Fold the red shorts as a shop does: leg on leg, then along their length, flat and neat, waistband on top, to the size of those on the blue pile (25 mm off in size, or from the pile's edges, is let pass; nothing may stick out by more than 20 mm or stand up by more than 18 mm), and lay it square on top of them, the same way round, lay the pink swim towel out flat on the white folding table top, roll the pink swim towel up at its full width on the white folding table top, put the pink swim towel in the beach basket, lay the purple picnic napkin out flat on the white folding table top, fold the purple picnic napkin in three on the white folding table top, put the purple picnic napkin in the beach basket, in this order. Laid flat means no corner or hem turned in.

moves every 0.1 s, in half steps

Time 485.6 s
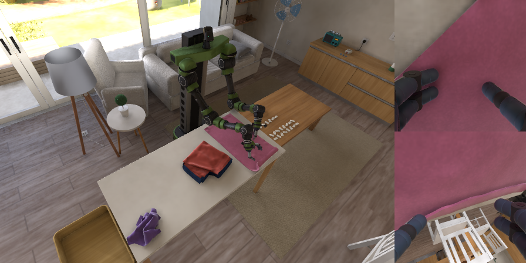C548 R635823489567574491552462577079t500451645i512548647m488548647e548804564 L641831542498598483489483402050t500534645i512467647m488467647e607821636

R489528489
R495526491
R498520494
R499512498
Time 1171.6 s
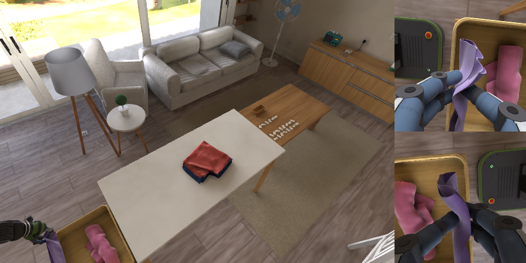C548 R365797276500600500422500438000t500491646i512505648m488506648e308749191 L326797328500600500578500562000t500506646i512494647m488492648e230749292

hold
hold
hold
hold
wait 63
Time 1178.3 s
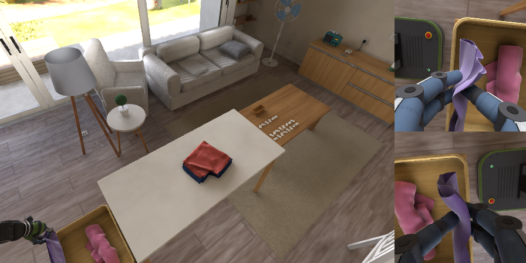C548 R365797276500600500422500438000t500491646i512505648m488506648e308749191 L326797328500600500578500562000t500506646i512494647m488492648e230749292

R500516500498500501500 L500516500498500501500
R503532500497500505500 L501534502497500502500
R504546502495500507500 L502548503497500505500
R504550502495500507500 L501552504495500507500
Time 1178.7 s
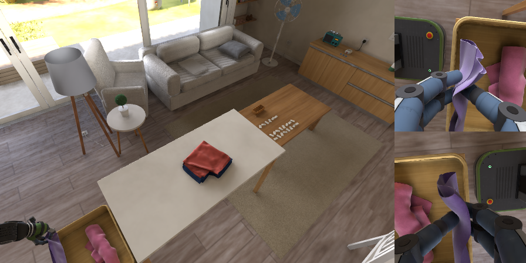C548 R366801276498600499422497438000t500491646i512505648m488506648e309749192 L326801328498600499578502562000t500506646i512494647m488492648e231749292

R502554503495500507500 L502554503495500507500
R502554503495502507500 L502554503495500507500
R501554502495502507500 L501554502495500507500
R501554502497500505500 L501556502497500505500
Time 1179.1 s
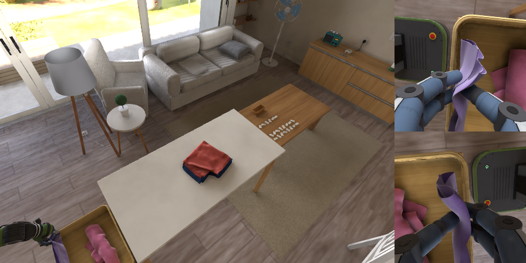C548 R366811277493600495421492439000t500491646i512505648m488506648e310750195 L327811329494600495578508562000t500506646i512494647m488492648e234750292

R499556498495500507500 L500556500495500507500
R499556498 L500556500
R499554498495500507500 L499554498495500507500
R499552498 L496552498
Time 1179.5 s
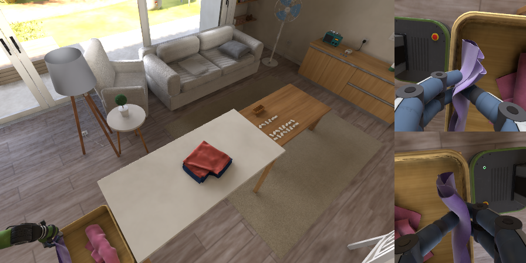C548 R366819277490599493422488439000t500491646i512505648m488506648e312750198 L327819329491599493578511562000t500506646i512494647m488492648e237750293

R499536498495500504500 L497538500495500504500
R500520497
hold
R499502498500500500500
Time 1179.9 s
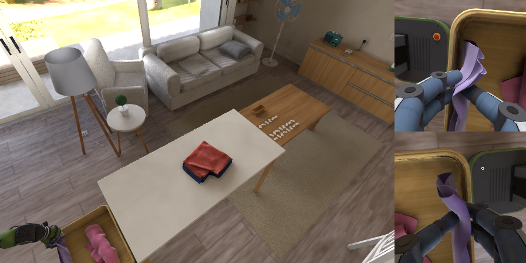C548 R366824277488599491422485439000t500491646i512505648m488506648e313751199 L327824329489599491578514561000t500506646i512494647m488492648e239751294

hold
R499498498
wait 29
R499508498 L499508498
R499516498 L499516498
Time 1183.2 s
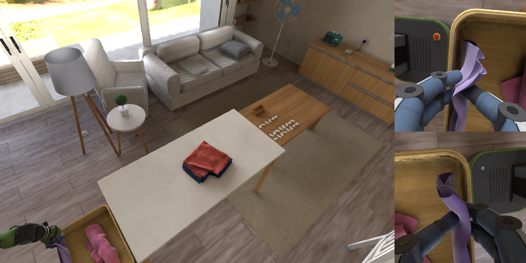C548 R366824277488599491422486439000t500491646i512505648m488506648e313751199 L327824329489599491578514561000t500506646i512494647m488492648e239751294

R498524497 L498522497
R498526497 L498524497
R500526500 L500524500
R504524505 L504524505
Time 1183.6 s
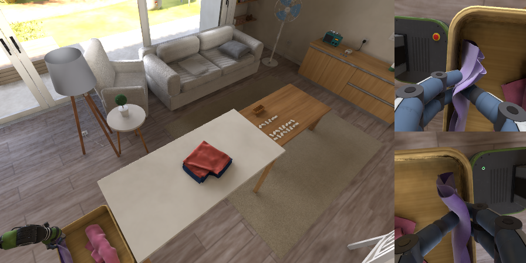C548 R366828276488599491422486439000t500491646i512505648m488506648e313751200 L327828328489599491578514561000t500506646i512494647m488492648e240751294

R508524507 L508522507
R508522507 L509522508
R511520507 L509520508
R508518507 L508518507
